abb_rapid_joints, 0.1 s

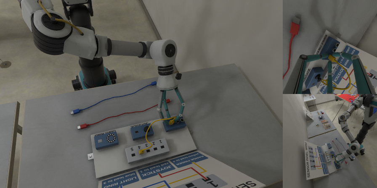R joints 73 -8 -109 75 35 -77 109, 661 216 860, 65 -4 -76, 75 -13 65, 23, tips 0 -14 199, 16 8 200, -20 11 200. Torso joints 402. Camera 849 -62 1503, -46 28 -84, 39 92 9
MoveAbsJ [73.2,-8.4,-108.8,74.8,34.5,-76.8,109.2], vmax, fine, tool0;
g_MoveTo 23.4;
Set_thumb [0.0,-13.8,198.5];
Set_index [15.7,8.4,199.6];
Set_middle [-19.7,11.1,199.5];
Set_torso [402.1];

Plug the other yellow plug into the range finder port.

MoveAbsJ [74.6,-9.2,-107.3,73.5,39.2,-78.1,104.5], vmax, fine, tool0;
g_MoveTo 27.9;
Set_thumb [0.0,-24.5,200.9];
Set_index [15.5,8.4,199.7];
Set_middle [-16.2,9.5,199.5];
